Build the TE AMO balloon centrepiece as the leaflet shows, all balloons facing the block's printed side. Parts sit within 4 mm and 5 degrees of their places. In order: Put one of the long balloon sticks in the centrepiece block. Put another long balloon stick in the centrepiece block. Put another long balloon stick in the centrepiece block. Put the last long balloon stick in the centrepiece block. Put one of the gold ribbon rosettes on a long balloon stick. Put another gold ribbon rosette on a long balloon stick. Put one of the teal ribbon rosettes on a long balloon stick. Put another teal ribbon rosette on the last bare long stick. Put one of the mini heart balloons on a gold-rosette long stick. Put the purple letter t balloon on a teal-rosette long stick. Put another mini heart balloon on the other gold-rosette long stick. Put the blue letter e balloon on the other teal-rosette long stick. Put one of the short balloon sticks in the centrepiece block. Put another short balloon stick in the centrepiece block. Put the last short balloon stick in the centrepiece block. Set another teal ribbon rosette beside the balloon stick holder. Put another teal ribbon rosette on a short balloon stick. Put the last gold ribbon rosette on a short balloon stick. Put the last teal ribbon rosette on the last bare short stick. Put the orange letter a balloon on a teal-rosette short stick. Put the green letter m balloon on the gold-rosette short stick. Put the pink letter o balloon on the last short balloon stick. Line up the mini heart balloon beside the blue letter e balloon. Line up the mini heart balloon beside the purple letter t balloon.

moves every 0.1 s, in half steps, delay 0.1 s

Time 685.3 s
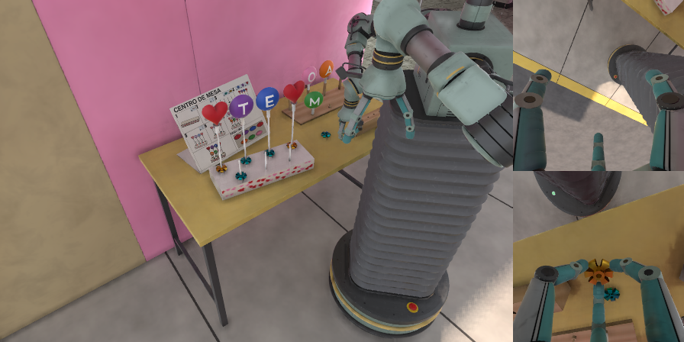C542 R593730562500600499403500523037t500474647i523514646m477514646e609633619 L564618416499600499494501600142t500582646i571459647m429459647e592580356

R435448452
R418438439502504500500
R405434430502506500500
R397436427
R395440425500506500500
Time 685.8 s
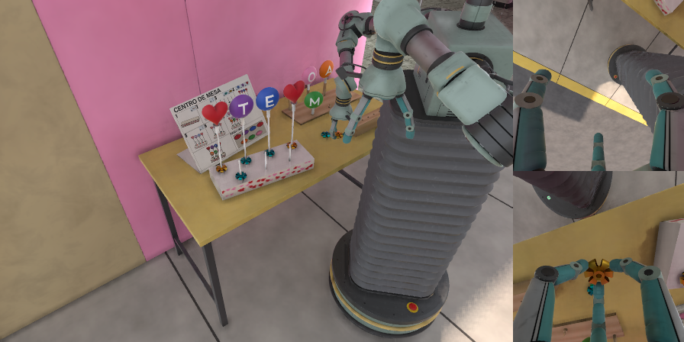C542 R580721553500600500403500525037t500474647i523514646m477514646e596628613 L564618417499600499494501600142t500582646i571459647m429459647e592580356

R393442421
R394444419500506500500
R394446417500506500500
R392450415498506500500
R390454415498506502500
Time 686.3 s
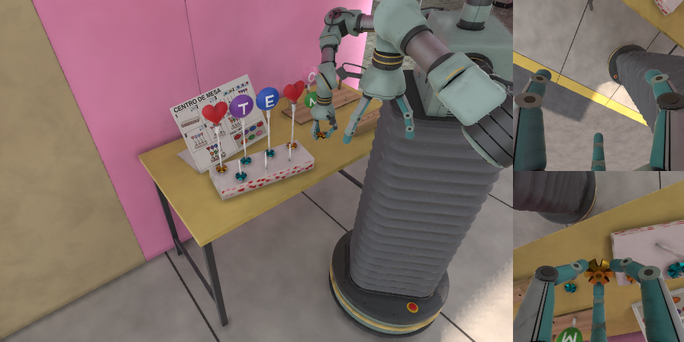C542 R558710537500600500404500528037t500474647i523514646m477514646e578620597 L564618416499600499494501600142t500582646i571459647m429459647e592580356

R386456419498506502500
R389458425500508502500
R385460431500508500500
R384462437500508500500
R378466444500508500500
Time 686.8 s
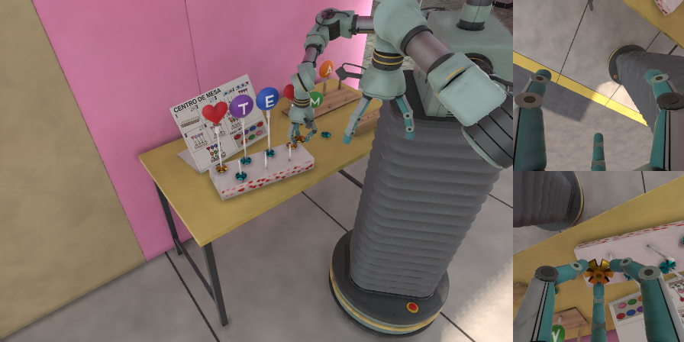C542 R534702521500600500406500533037t500474647i523513646m477514646e566615578 L564618416499600499494501600142t500582646i571459647m429459647e592580356

R375470454500510502500
R374480478500510502500
R384496504498512502500
R417518517
R453536521500506502500
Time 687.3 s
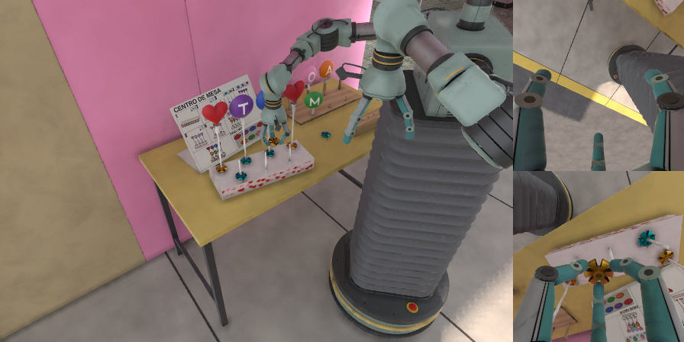C542 R508697513501600500408501539037t500474647i523513646m477514646e560617557 L564618416499600499494501600142t500582646i571459647m429459647e592580356

R481532517
hold
hold
R504500502
hold
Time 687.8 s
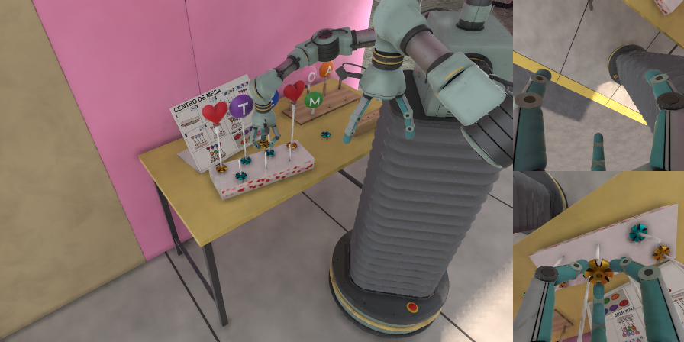C542 R501702516500600500409500542036t500474647i523513646m477514646e560623551 L564618416499600499494501600142t500582646i571459647m429459647e592580356

hold
hold
hold
R504496504
R504496506
hold
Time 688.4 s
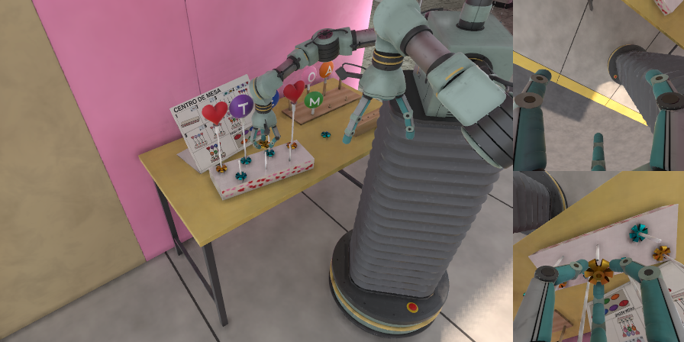C542 R502703516500600500409500542036t500474647i523513646m477514646e560623551 L564618416500600499494501600142t500582646i571459647m429459647e592580356

hold
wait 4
R505476514500502500500
R506460526498504500500
R506474528
R505506522
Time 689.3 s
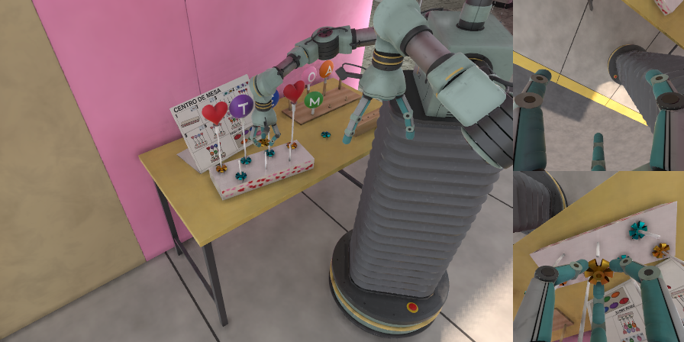C542 R502699518500600500410500543036t500474647i523513646m477514646e560620555 L564618416500600499494501600142t500582646i571459647m429459647e592580356

R505520510500502500500
hold
hold
hold
hold
